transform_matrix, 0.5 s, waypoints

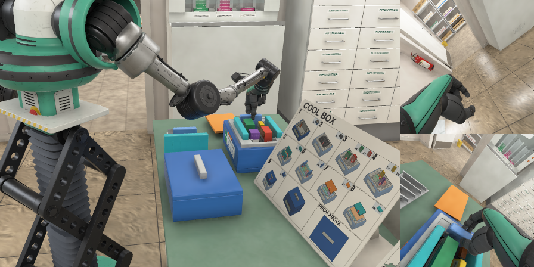R 578 -320 120, 0 -1 -100, 73 69 -1, 14, tips 15 32 124, 24 61 125, 7 61 125, -10 42 56, -22 42 51. L 381 545 172, 0 0 -100, -70 -71 0, 11, tips 16 -28 124, 15 -66 126, 6 -43 74, -10 -40 66, -21 -40 60. Base. Camera -587 -923 630, 74 53 -41, 59 -81 1
right matrix: -0.687 0.727 -0.004 0.578 0.727 0.687 -0.015 -0.320 -0.008 -0.013 -1.000 0.120; gripper: 0.014; thumb: 0.015 0.032 0.124; index: 0.024 0.061 0.125; middle: 0.007 0.061 0.125; ring: -0.010 0.042 0.056; little: -0.022 0.042 0.051
left matrix: 0.714 -0.700 -0.002 0.381 -0.700 -0.714 -0.003 0.545 0.001 0.004 -1.000 0.172; gripper: 0.011; thumb: 0.016 -0.028 0.124; index: 0.015 -0.066 0.126; middle: 0.006 -0.043 0.074; ring: -0.010 -0.040 0.066; little: -0.021 -0.040 0.060
base: 0.000 0.000 0.000

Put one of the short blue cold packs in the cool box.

right matrix: -0.687 0.727 -0.002 0.578 0.727 0.687 -0.016 -0.320 -0.010 -0.012 -1.000 0.120; gripper: 0.021; thumb: 0.015 0.029 0.125; index: 0.023 0.065 0.126; middle: 0.007 0.064 0.125; ring: -0.010 0.041 0.056; little: -0.021 0.041 0.052
left matrix: 0.714 -0.700 -0.002 0.381 -0.700 -0.714 -0.004 0.545 0.001 0.004 -1.000 0.172; ring: -0.010 -0.040 0.065
